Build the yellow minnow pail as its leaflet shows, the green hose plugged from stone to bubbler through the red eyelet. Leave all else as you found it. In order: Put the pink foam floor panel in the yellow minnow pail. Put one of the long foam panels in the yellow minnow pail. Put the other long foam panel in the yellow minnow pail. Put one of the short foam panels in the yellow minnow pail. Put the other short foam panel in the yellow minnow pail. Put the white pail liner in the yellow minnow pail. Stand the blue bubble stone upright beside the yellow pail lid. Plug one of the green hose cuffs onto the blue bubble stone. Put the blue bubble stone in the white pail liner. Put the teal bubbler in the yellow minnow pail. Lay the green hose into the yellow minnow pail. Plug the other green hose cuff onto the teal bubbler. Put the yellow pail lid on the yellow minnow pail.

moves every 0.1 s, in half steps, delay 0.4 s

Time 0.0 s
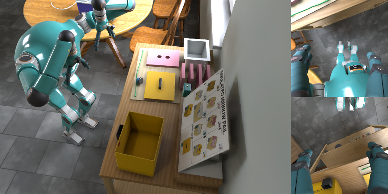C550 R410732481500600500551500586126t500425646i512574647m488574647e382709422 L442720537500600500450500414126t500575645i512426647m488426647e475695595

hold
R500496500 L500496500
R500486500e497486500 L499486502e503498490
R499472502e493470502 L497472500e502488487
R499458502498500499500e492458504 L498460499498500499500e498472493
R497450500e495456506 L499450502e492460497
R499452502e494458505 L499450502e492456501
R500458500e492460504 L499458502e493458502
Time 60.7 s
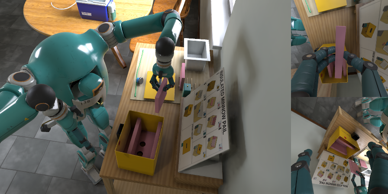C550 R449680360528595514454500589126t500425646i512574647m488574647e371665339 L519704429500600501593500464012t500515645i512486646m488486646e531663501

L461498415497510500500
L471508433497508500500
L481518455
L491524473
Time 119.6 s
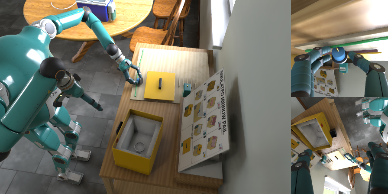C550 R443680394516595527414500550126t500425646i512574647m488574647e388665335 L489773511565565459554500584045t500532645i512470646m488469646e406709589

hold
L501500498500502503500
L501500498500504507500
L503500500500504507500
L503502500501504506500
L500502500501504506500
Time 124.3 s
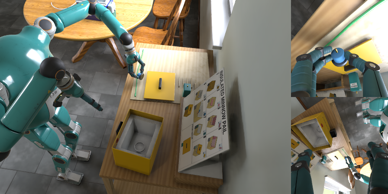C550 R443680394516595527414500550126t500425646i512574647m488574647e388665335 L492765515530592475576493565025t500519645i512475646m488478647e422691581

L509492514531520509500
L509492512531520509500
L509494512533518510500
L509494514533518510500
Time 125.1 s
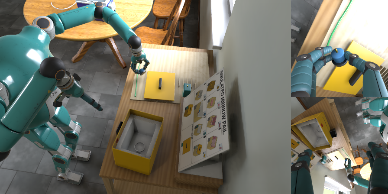C550 R443680394516595527414500550126t500425646i512574647m488574647e388665335 L496763523514598515593482533025t500519645i512475646m488478647e435689566

L506504509521512506500
L504504511519512505500
L504504511519512505500
L507504510521512506500
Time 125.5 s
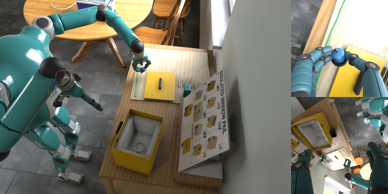C550 R443680394516595527414500550126t500425646i512574647m488574647e388665335 L497762526511594533597482518025t500519645i512475646m488478647e440688559

L506504509520512507500
L507504510518512506500
L507504510519512505500
L506504512519510505500
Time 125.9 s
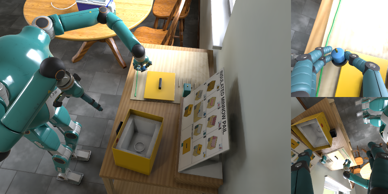C550 R443680394516595527414500550126t500425646i512574647m488574647e388665335 L498763528511589545599485507025t500519645i512475646m488478647e442689554

L504504511521512506500
L506504509521512506500
L506506509519512505500
L506504512519512505500
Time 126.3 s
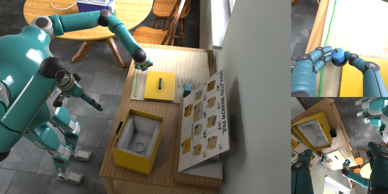C550 R443680394516595527414500550126t500425646i512574647m488574647e388665335 L500764531511582556599489496025t500519645i512475646m488478647e444690549

L504504511518512506500
L504504511520512507500
L504506511521512506500
L507506510519512505500
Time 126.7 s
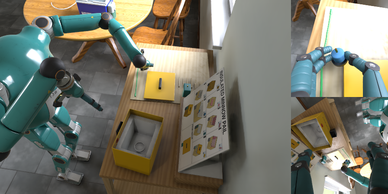C550 R443680394516595527414500550126t500425646i512574647m488574647e388665335 L501765534513573567599494486025t500519645i512475646m488478647e446692545

L507506510519512505500
L504504511521510506500
L503504512521510506500
L504506511518512506500
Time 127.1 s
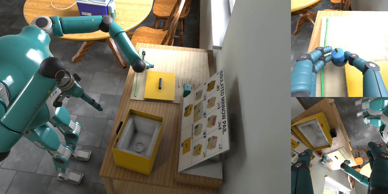C550 R443680394516595527414500550126t500425646i512574647m488574647e388665335 L502766536517563576597502477025t500519645i512475646m488478647e447694541

L504506511518512506500
L504506511518512506500
L504504511521512506500
L504504511519512505500
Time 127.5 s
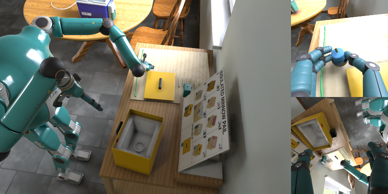C550 R443680394516595527414500550126t500425646i512574647m488574647e388665335 L504766539521553583595510470025t500519645i512475646m488478647e448696537

L504504511516510505500
L503504510512508504500
L501502506508504503500
L500500500
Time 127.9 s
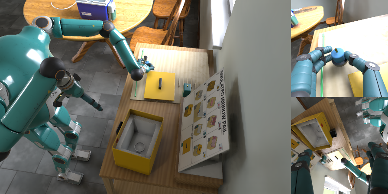C550 R443680394516595527414500550126t500425646i512574647m488574647e388665335 L505767541526541587591519464025t500519645i512475646m488478647e448698534

hold
hold
L501506498502500501500
L501512498505500504500
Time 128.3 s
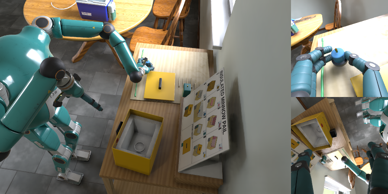C550 R443680394516595527414500550126t500425646i512574647m488574647e388665335 L505768543529535589589525461025t500519645i512475646m488478647e448700533

L501514498506500505500
L501512498505500504500
L500508500503500502500
hold
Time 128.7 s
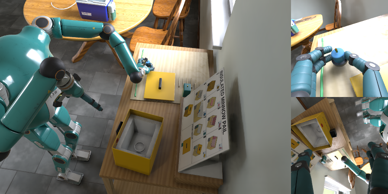C550 R443680394516595527414500550126t500425646i512574647m488574647e388665335 L505769543529535589589525461025t500519645i512475646m488478647e448701533

hold
hold
L500502500
L500506500
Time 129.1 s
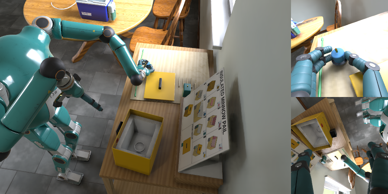C550 R443680394516595527414500550126t500425646i512574647m488574647e388665335 L506771543528533590588529462025t500519645i512475646m488478647e448704530

L500508500
L501508498
L501506498
hold
L500502500
hold
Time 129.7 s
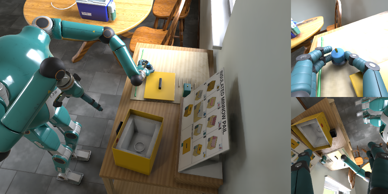C550 R443680394516595527414500550126t500425646i512574647m488574647e388665335 L506772543528533590588529462025t500519645i512475646m488478647e448705529

L500500500
hold
hold
hold
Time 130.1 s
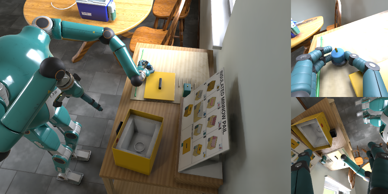C550 R443680394516595527414500550126t500425646i512574647m488574647e388665335 L506773543528533590588529462025t500519644i512475646m488478647e448705529

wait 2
Lt500500501m500504499
Lm500502500
Lt500501500i500499500m500499500
Lt500501499i500498500m500498500
Lt500502499i500496500m500497499
Lt500504499i500495500m500496499
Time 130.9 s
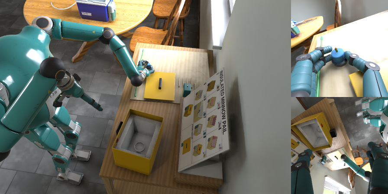C550 R443680394516595527414500550126t500425646i512574647m488574647e388665335 L506773543528533590588529462026t500519645i512475646m488477648e448705529

Lt500515500i500488500m500489499
Lt500518500i500491500
Lt500519500i500495500
L501502498t500514500m500497500
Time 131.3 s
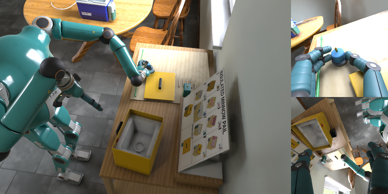C550 R443680394516595527414500550126t500425646i512574647m488574647e388665335 L506773543528533590588529462030t500521645i512473646m488475647e448705529

hold
hold
Lt500502501
Lt500500501
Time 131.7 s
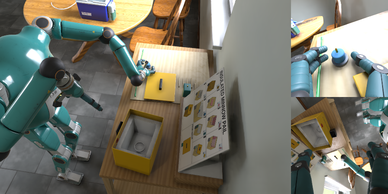C550 R443680394516595527414500550126t500425646i512574647m488574647e388665335 L506772543528533590588528462056t500538645i512464646m488465647e448705529

Lt500499501
Lt500498501
Lt500497500
Lt500496500
L498490496t500496500
L494472491t500496500
L495458486500500500500
L495456486496498499500
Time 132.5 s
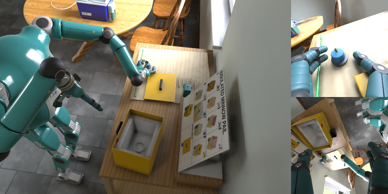C550 R443680394516595527414500550126t500425646i512574647m488574647e388665335 L506772543528533590588528462059t500541646i512465646m488465647e448705529

L496456485488492499500
L496456485480486497500
L496456485471482495500
L495456486468480496500
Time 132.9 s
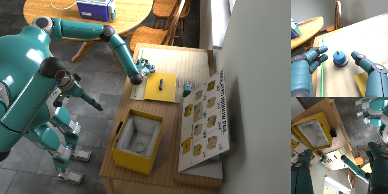C550 R443680394516595527414500550126t500425646i512574647m488574647e388665335 L505767541528533590588528462055t500537646i512465646m488465647e448701530

L491456486468478496500
L485458486468478496500
L469464491468480496500e489456542
L451474498468480496500e482450554
